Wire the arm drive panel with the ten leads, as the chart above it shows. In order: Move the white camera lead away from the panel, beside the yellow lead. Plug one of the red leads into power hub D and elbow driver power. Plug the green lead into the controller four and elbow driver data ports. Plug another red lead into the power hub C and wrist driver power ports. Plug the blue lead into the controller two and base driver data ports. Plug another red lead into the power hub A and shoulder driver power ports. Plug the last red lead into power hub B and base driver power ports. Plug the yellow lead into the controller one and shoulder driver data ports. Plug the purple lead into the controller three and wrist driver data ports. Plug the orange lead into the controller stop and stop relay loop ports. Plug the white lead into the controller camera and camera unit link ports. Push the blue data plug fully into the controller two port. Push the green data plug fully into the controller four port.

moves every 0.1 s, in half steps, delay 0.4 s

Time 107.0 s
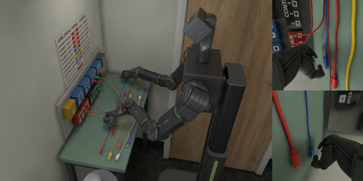C537 R479776659499568573400501499013t514522590i514557592m505537562r492534555l482532550e562732585 L456774524459568439583500444014t514479590i514441591m506463562r492466556l482467550e530731472

R501506499 L496512499e484490504
R501506499 L494508500e484488504
R501504499 L492504500e483486506
R501504499 L490504499e483486506
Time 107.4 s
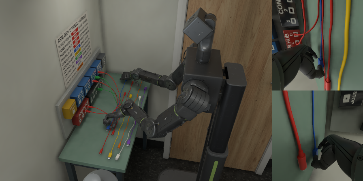C537 R479779659499568573400501499013t514522590i514557592m505537562r492534555l482532550e561732585 L456778524462568437585500448014t514479590i514441591m506463562r492466556l482467550e528729475

L492504500e483486506
Rt500502500i500497500 L493504499t500497500i500503500e484488504
R500498494t501505500i501495500 Lt501495500i501505500e486490503
L499502501
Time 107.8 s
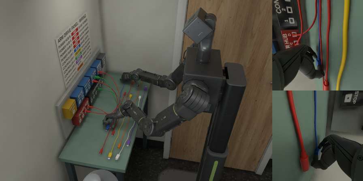C537 R479780659499568573400501499013t514522590i514557592m505537562r492534555l482532550e561732585 L455780525462568437585500448014t514479590i514441591m506463562r492466556l482467550e526728475

R501498493i501495500 Li501505500
Rt500498500i500499500 Li500505500
Rt500503498i501494497m500500499r500500499l501501499 L501500499i500505500
R501498499t501511495i502489494m500500497r500500497l501500498 Lt502498499i500503499
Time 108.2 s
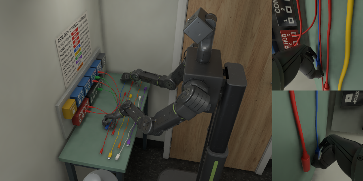C537 R479780659499568573400501499008t514525590i515554592m505537562r492534555l482532550e560732585 L454780525462568437585500448011t512478590i515445591m506463562r492466556l482467550e524726476

R501492499t502516492i503486491l501500498 L501494499t503491496i502509495m500500498r500500498l500500498e492496497
R500484497t501510495i501491495m500500497l501500498 L501488499t504484493i503514491m500500497e487492493
R501472496t501507497i501494498m500500497r500500498l501500498 L501474501t504483492i503516491r500500497e479488490
R501462493r500500498l500500498 L503464503m500500497l501500498e476486487
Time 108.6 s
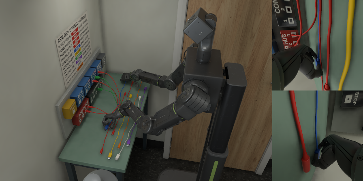C537 R479780658499568573400501499006t514525590i515551591m505537561r492534555l482533550e560732585 L454780525462568437585500448008t512477591i515449592m506463562r492466556l482467550e523726476

R501454490m500500497r500500498l500500498 L503454506t503482491r500500498e483490492
R500450486r500500498l500500498 L504452507m500500497r500500498l500500498
R500454486 L504454507r500500498l500500498
R500464489m500500498r500500498l500501498 L503464506
